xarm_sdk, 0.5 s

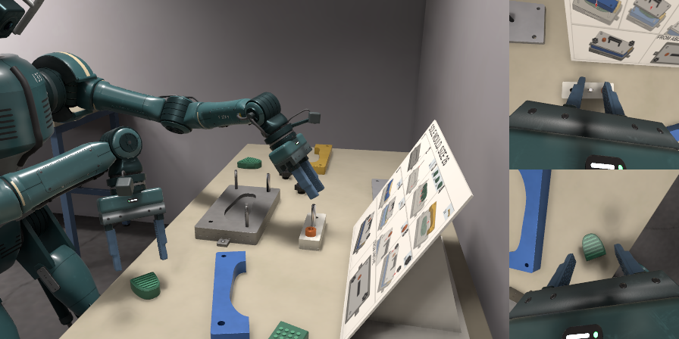R 494 -133 62, 26 -24 -93, -67 -74 0, 72. L 740 174 112, 59 -4 -81, -6 -100 0, 33. Base. Camera 957 -749 484, -34 88 -33, 93 36 -2
right.set_servo_cartesian([494.0, -132.5, 62.1, 179.8, -20.8, -42.0])
right.set_gripper_position(556)
left.set_servo_cartesian([740.2, 174.0, 112.4, 179.9, -35.9, -3.4])
left.set_gripper_position(253)
base.move(0.0, 0.0, 0.0)

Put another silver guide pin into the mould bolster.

left.set_servo_cartesian([742.8, 175.7, 61.8, 179.6, -36.3, -3.2])
